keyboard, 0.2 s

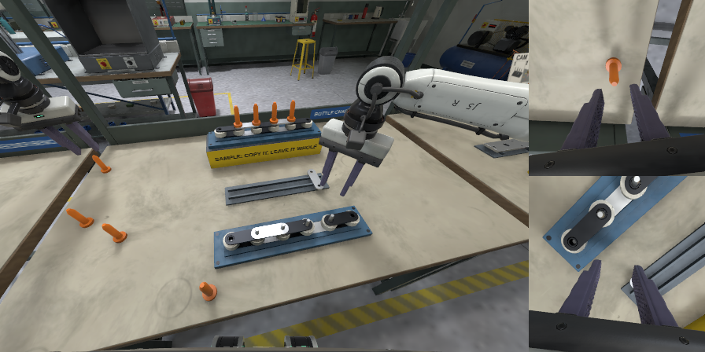R 187 359 308, 0 100 -1, -79 0 62, 45. L -579 351 460, -11 97 23, -90 0 -43, 38. Base. Camera 453, 0 72 69, 100 0 0

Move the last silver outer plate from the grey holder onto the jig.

R> a2 f2 w14 q8
